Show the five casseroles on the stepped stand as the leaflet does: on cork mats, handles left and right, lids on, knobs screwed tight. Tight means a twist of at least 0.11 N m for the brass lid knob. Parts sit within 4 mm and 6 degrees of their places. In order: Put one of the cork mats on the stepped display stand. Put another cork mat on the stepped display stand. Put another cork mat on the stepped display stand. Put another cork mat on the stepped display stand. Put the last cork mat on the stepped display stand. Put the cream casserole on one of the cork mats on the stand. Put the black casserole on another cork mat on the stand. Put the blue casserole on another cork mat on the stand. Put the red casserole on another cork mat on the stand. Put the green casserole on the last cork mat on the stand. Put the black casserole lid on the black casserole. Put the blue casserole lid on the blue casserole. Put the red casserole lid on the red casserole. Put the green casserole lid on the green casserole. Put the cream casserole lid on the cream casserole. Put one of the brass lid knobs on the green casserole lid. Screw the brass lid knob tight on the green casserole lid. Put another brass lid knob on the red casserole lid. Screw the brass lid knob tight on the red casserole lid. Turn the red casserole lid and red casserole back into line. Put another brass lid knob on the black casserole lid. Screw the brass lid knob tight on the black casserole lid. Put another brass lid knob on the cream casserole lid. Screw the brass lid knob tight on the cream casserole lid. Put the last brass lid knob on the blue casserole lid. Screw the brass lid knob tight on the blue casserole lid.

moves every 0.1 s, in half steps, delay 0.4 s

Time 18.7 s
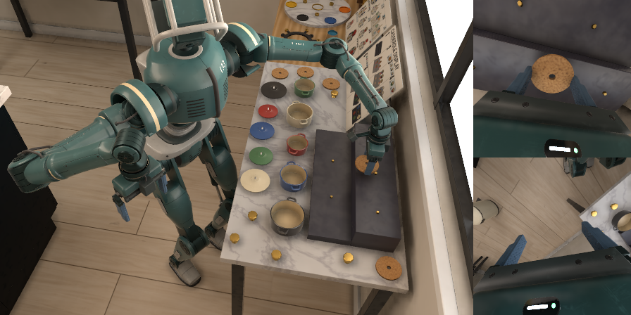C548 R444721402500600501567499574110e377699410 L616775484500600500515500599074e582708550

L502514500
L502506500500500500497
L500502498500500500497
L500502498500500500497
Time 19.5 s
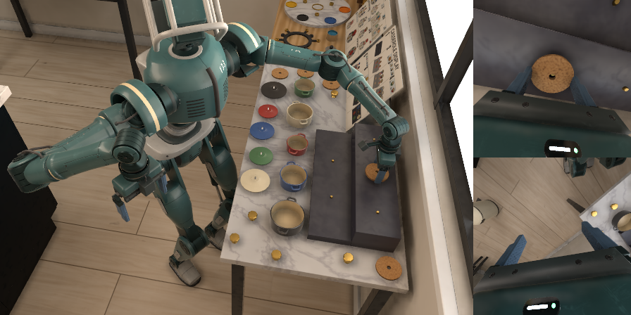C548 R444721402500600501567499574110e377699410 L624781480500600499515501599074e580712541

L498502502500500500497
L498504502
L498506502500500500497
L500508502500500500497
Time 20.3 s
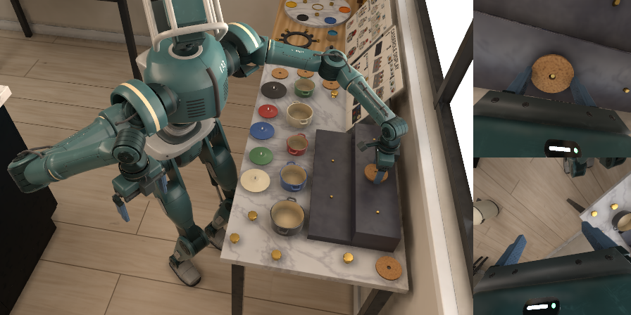C548 R444721402500600501567499574110e377699410 L623782480500600500516500599074e580713541

L500506500500500500497
L500506500500500500497
L500506502500500500525
hold
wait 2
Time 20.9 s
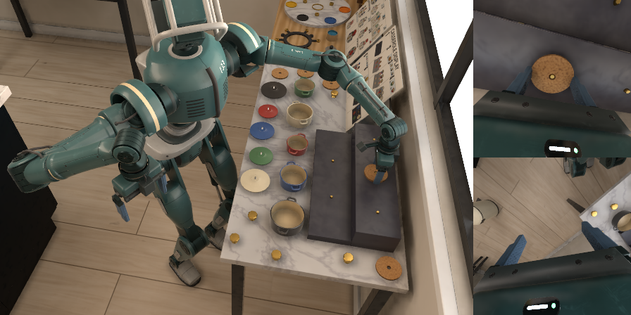C548 R444721402500600501567499574110e377699410 L623783481501600499516500599073e580713542

L502506502
hold
hold
hold
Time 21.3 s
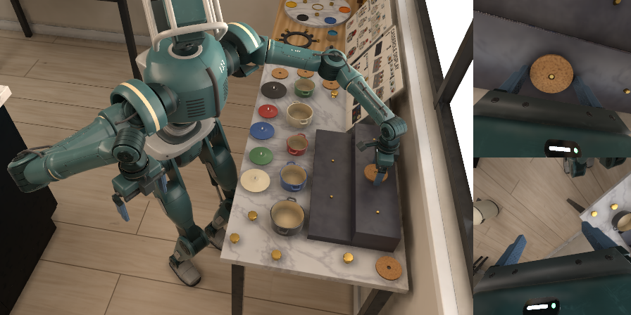C548 R444721403500600501567499574110e377699410 L623783480501600499516501599093e580713542

L501492504
L501478504
L499458504
L494450513
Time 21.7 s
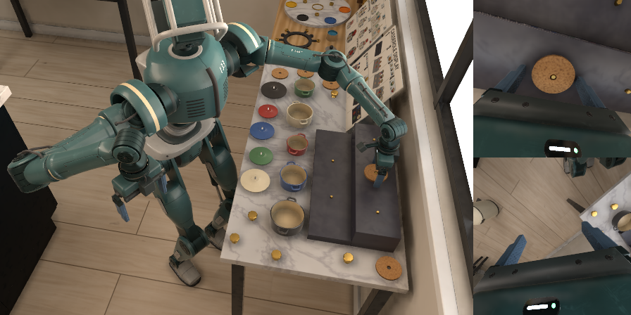C548 R443721402500600501567499574110e377699410 L623783480501600499516501599098e580713541

L480452535500498500500e507468554
L468462559500496500500
L461474573500496502500
L459486576500496502500
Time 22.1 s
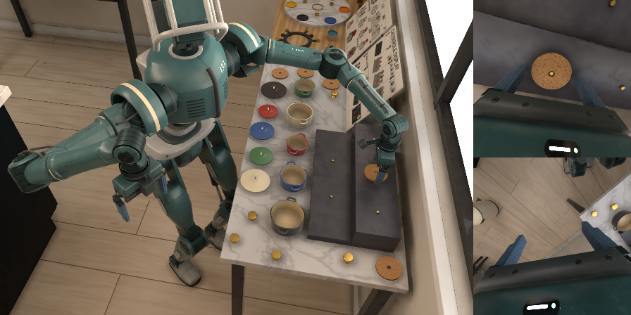C548 R444721402500600501567499574110e377699410 L623778481501600499516500599098e581711543

L458492578
L458494580500496500500
L458494582
L457494584502496502500
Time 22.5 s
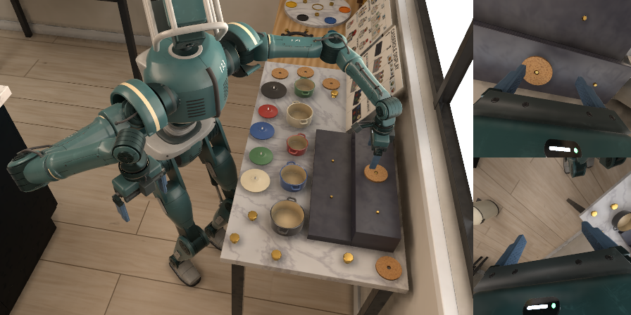C548 R444721402500600501567499574110e376698410 L617770492501600499514501599098e582706559

L455494584502496502500
L456494582500496502500
L461496585500494502500
L469500586502494500500
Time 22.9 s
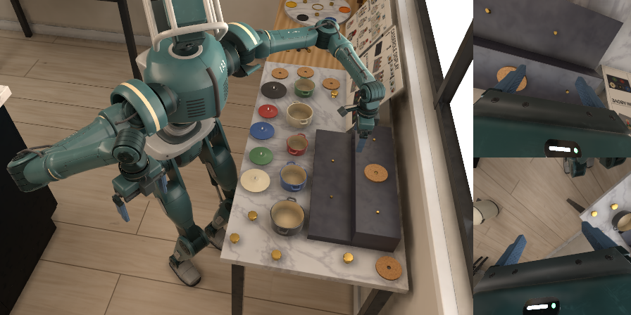C548 R444721402500600501567499574110e376698410 L608768509502600499511501599098e577705579

L479504586502494500500
L487508589500492502500
L497508589500492502500
L507506588502490500500e448504546
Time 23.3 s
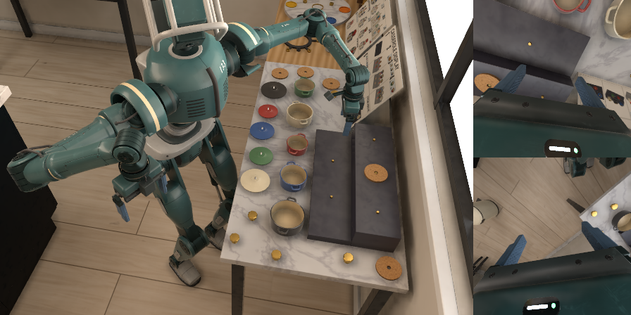C548 R444721402500600501567499574110e376698410 L599767528501600499508501600098e568705598

Re502504498 L512510587502490500500e449508540
L510514585500490500500
L510512587500490500500
L507510588500490500500
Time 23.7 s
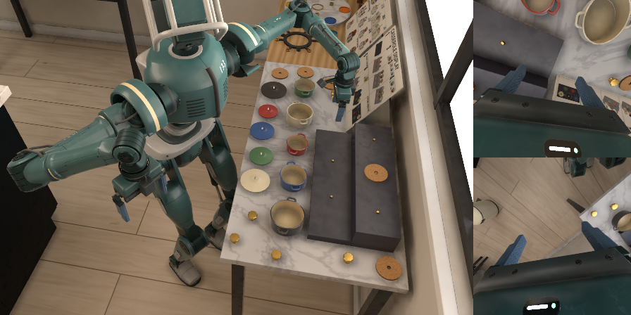C548 R444721402500600501567499574110e376699410 L596768547501600499502501600098e555705611

L508510587500490500500
L507514588502490500500e460504520
L509514593502490500500e462506518
Re498496502 L508514595500490500500e463504516
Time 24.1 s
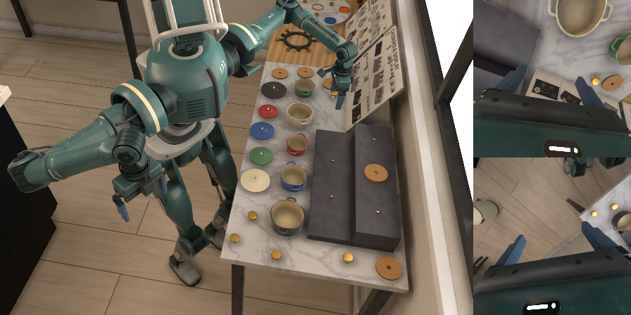C548 R444721402500600501567499574110e377699410 L598771567501600499495501600098e544706620

L509514593500490500500
L511516589500490500500
L515516590502492500500
L519512590502492498500
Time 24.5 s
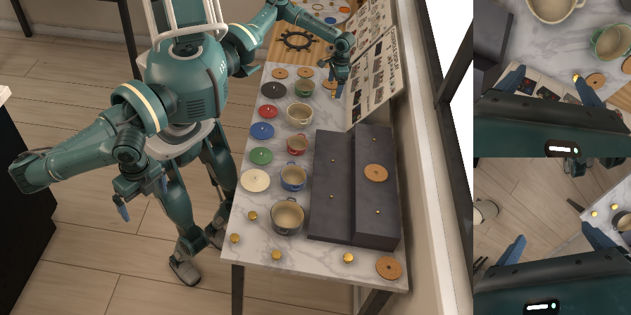C548 R444721402500600501567499574110e377700409 L600773586500600499487501599098e535706624

L521512591500492498500e504508499
L521518589500492500500e513510494
L523530581502494500500e524508490
L521542568502494500500e531508487
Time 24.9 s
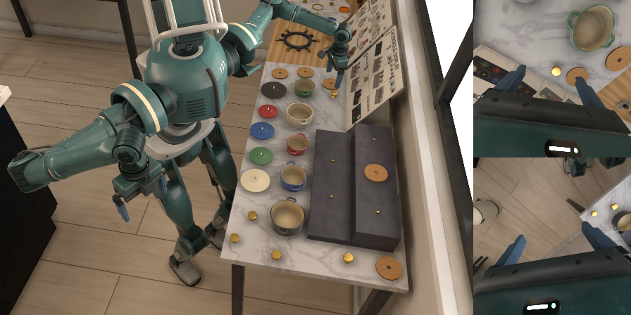C548 R444721402500600501567499574110e377699410 L602777606500600499480501598098e531706626

Re500502498 L515556545
L508562522500498498500
L503552507
L498538500
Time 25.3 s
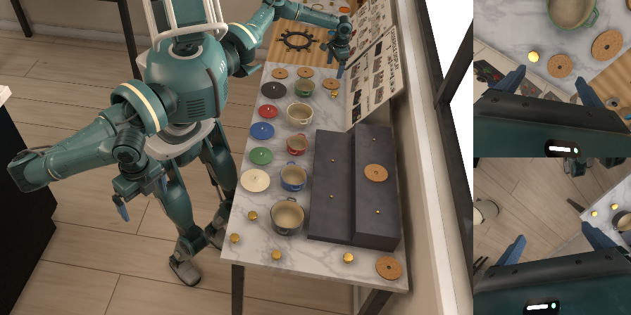C548 R444721402500600501567499574110e377699410 L607781626500600499475501597098e534707625

L499524496
L500512500
L500504500
hold
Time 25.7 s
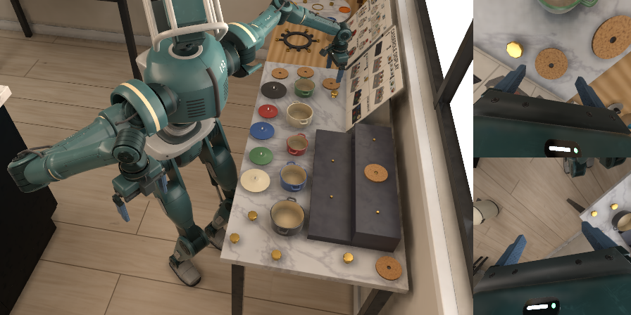C548 R444721402500600501567499574110e377699410 L609793632501600499473501596098e540709622

hold
hold
L500514500
L502528498
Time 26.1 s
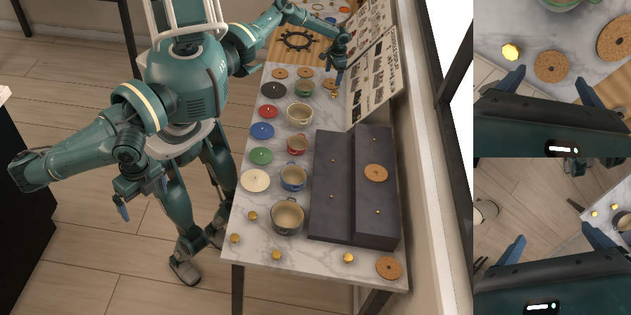C548 R444721402500600501567499574110e377699410 L609797632501600499473501596098e541709621

L505534497e518512489
L504536499
L502526498
L500512500
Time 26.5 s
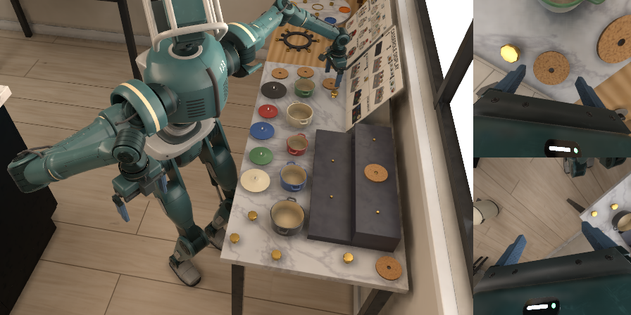C548 R444721402500600501567499574110e377699410 L608799632501600500472501596098e541710621

hold
hold
hold
L500500500500500500497
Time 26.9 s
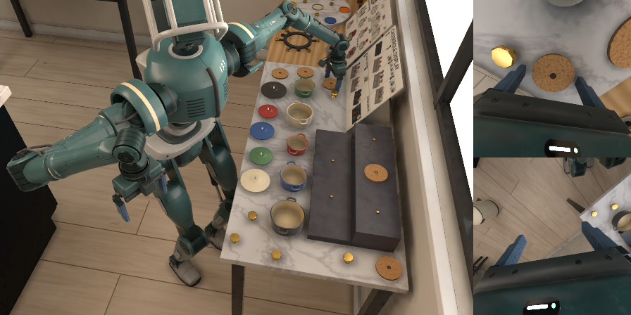C548 R444721402500600501567499574110e376698410 L609805631501600499473501596098e545711619

L500500500500500500497
L500500500500500500497
L500500500500500500497
hold
L500500500500500500497
